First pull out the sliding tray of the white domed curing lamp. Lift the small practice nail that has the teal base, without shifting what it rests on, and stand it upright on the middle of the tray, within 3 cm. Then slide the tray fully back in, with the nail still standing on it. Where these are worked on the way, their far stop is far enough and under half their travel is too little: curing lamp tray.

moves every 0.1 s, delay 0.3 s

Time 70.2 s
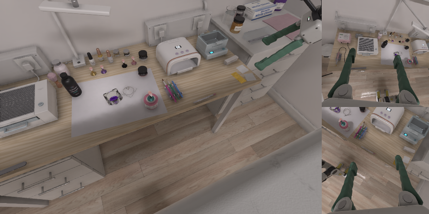C557 R590591365460587530547491588124e655500278 L365541291488568573597492524124e350499166

hold
R496504503500502500500
R491510507500504501500
R484518512501507501500
R477525518501510502500
R478523516501509502500
R487515510501506501500
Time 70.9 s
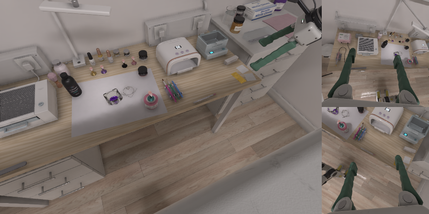C557 R586595368461586533552491585124e655505283 L365541291488568573597492524124e350499166

R492508506501504500500
R493506504501503500500
R493507505501503501500
R492508505500503501500
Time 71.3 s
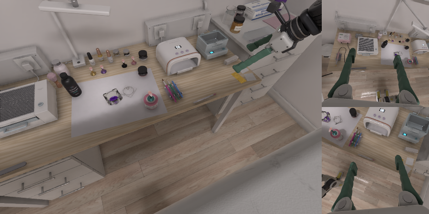C557 R580602373463585537560492579124e655515289 L365541291488568572597492524124e350499166

R494507506500503501500e501528506
R497507506501504501500e500544505
R495507505e496562507
R488513507501504501500e488569512
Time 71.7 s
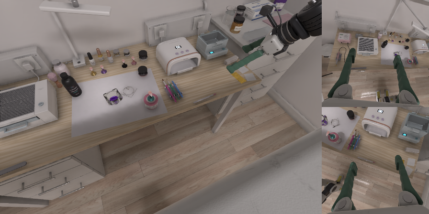C557 R577605375464585539564492576124e655524293 L365541291488568572597492524124e350499166

R481520513501508501500e481561517
R476524518501510502500e476551519
R472528520501511503500
R470531521502512503500
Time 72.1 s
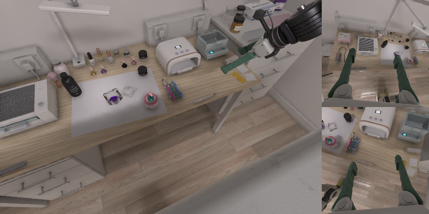C557 R573610379465583543569492572124e654547296 L365540291488568573597492524124e350500166

R469532523503513504500
R469532523503513504500
R470532523503513504500
R471532523503513505500
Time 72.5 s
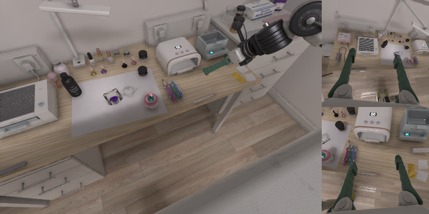C557 R561623388469581549580495559124e642569304 L365541291488568572597492524124e350499166

R474532522503510504500
R479531522503507503500
R487524518502504502500
R494516513
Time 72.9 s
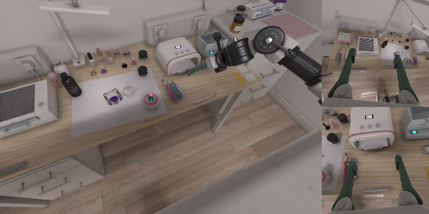C557 R548637398473578557590499543124e628585307 L365541291488568572597492524124e350499166

R498507507501501500500
R500503502
hold
hold
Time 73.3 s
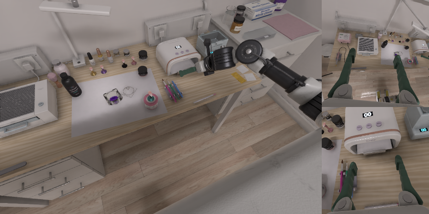C557 R542646405475576559592500539124e620593308 L365541291488568572597492524124e350499166

R497503505
R494507512
R490512518
R489515522
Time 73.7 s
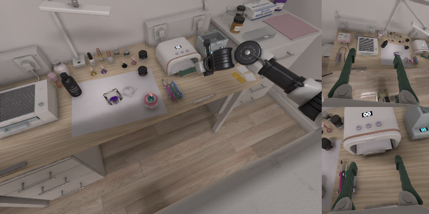C557 R542647406475576560592500538124e619593308 L365541291488568573597492523124e350499166

R490517521
R492517518
R494514513
R496509509501500500465
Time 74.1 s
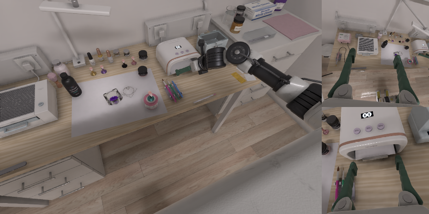C557 R538653415475576560592500538124e611595313 L365541291488568572597492524124e350499166

R498506504
hold
R500501500
hold
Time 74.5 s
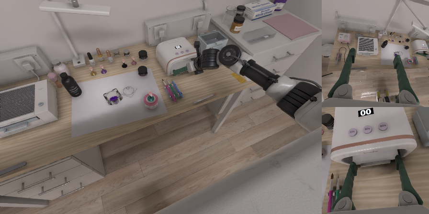C557 R536658419475576560592500539124e607596314 L365541291488568572597492524124e350499166

hold
hold
hold
R505500490
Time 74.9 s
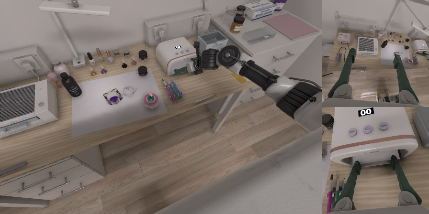C557 R536658419475576560592500539099e606596315 L365541291488568573597492524124e350499166

R509500479
R513500471e524504481
R515500466
R517500463
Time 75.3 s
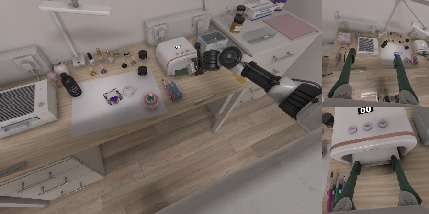C557 R537658416475576560592500539099e608596313 L365541291488568572597492523124e350499166

R516500464
R513500471
R509500480
R505500489
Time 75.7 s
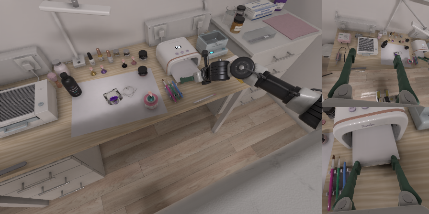C557 R544658399475575561592500538099e623596302 L365541291488568573597492523124e350499166

R502501496499500500519
hold
hold
R501500500
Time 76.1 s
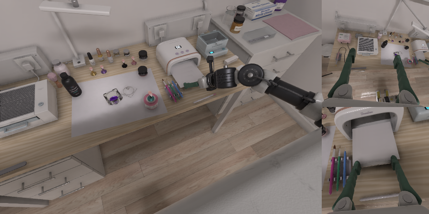C557 R546658393475575561592500538099e628595299 L365541291488568573597492523124e350499166

hold
hold
hold
hold
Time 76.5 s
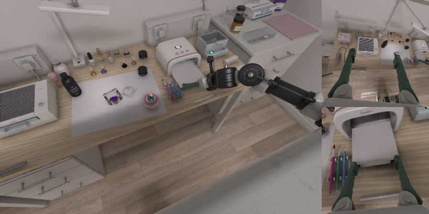C557 R547658393475576560592500538118e628595299 L365541291488568572597492524124e350499166

R499492498
R498481495
R497469492
R494462489
R488461485500499500500
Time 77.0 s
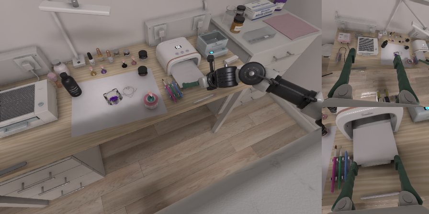C557 R546655393475576560592500538118e628594299 L365541291488568572597492524124e350499166

R479465480499497499460
R470473477498496499460
R463482476498495499460
R459489475498495499460e471499525
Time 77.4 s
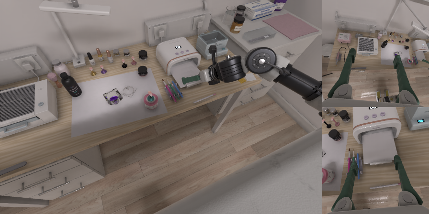C557 R542640387474575560592500539118e629590302 L365541291488568573597492524124e350499166

R457492474499495499460e473488531
R457494474499494499466e473481533
R458495473498494499500e470479534
R459496473498495500500e466479531
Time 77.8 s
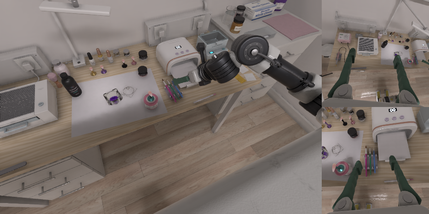C557 R523632375470576557589500547076e617588315 L365541291488568572597492524124e350499166

R459498473498496500500e462479530
R462500474e458477528
R466502476499499499500e458477526
R474503481e466481519
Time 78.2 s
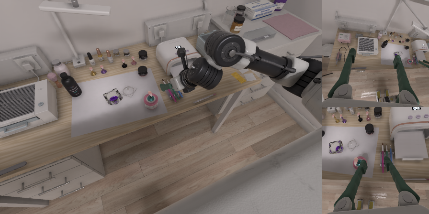C557 R507630364467577554585500552056e607582325 L365541291488568572597492524124e350499166

R483503487e476485513
R492501494e488491507
R498500498
hold
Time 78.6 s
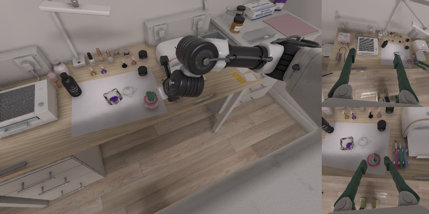C557 R493631355466578553584500554056e587571337 L365541291488568572597492524124e350499166

hold
R498506503500499500488e504497500
R495511506e505496501
R493515509e504502499
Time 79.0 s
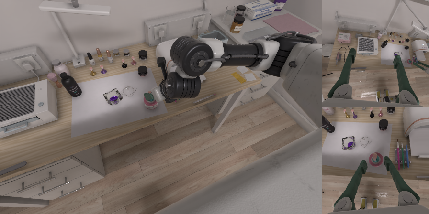C557 R493631354467578553584500554056e586570338 L365541291488568572597492524124e350499166

R492518511e505508496
R492519511e505511494
R493516511500500501500e505514492
R494512508e505512494
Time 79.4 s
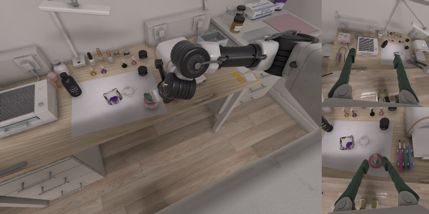C557 R490636358467578553584499554044e587570338 L365540291488568572597492524124e350499166

R496509506500500501463e503507496
R498505503
R499502501
hold
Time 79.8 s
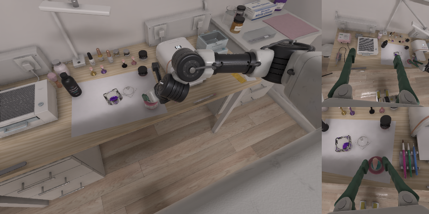C557 R487643362466578553584500554044e588575335 L365541291488568572597492523124e350499166

hold
hold
R500500500500500500497
hold
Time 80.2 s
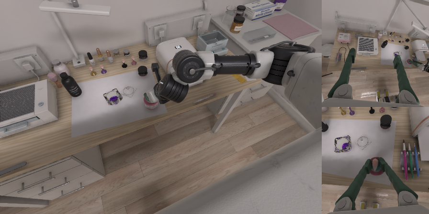C557 R487644362466578553584500554014e588576335 L365541291488568573597492523124e350499166

R500500500500500500497
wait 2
R500490501
R503480503
R513477511500501500500
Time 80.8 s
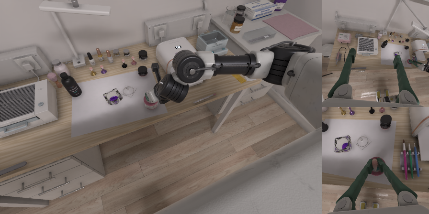C557 R487644362466578553584500554009e588576335 L365541291488568573597492524124e350499166

R525481521500502499500
R534490530500503499500
R539499534500504500500
R541503535500504500500
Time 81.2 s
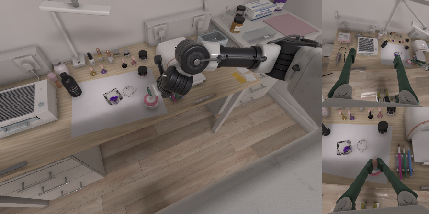C557 R491636366466578553585500553008e590572336 L365541291488568573597492523124e350499166

R540502534500504500500
R540502534500504500500
R540502535500504501500e528488490
R541502535500504501500
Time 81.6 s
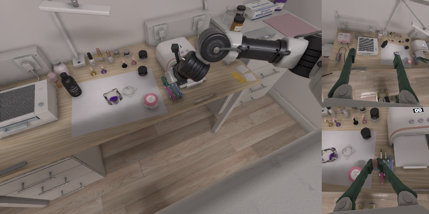C557 R510635382471578555588500547008e608567332 L365541291488568573597492523124e350500166

R540502535501504500500
R538506534501504500500
R533512532500503500500
R523521527500502500500
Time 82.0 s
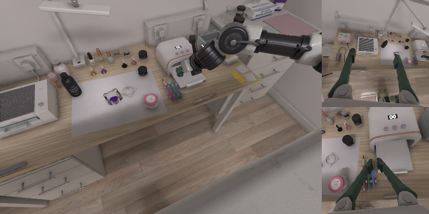C557 R526636396473578556590500543008e617563329 L365541291488568573597492523124e350499166

R512528522501502500500
R503527514
R499521507
R498511502
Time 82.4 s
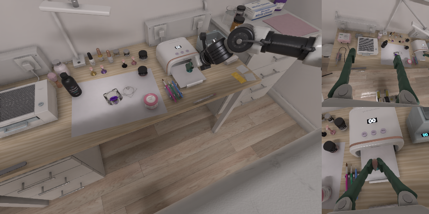C557 R539643409476578557592500539008e621563326 L365541291488568573597492523124e350499166

R499504500
hold
hold
R499504500
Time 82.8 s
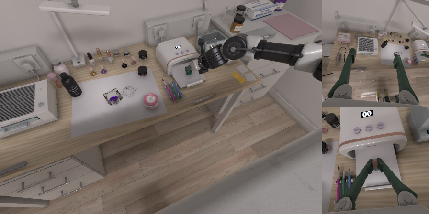C557 R539651412476578558592500538008e619568326 L365541291488568572597492524124e350499166

R500508500
R500508499
R500506500
R500504500
R500503500500500500540
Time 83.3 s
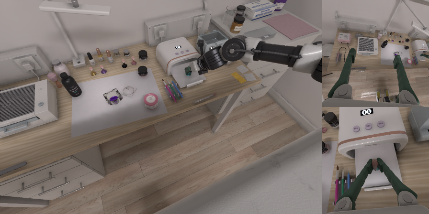C557 R539653412476578558592500538008e618568326 L365541291488568573597492524124e350499166

R500502500500500500540
R500502500500500500540
R500500500500500500540
R500500500500500500540
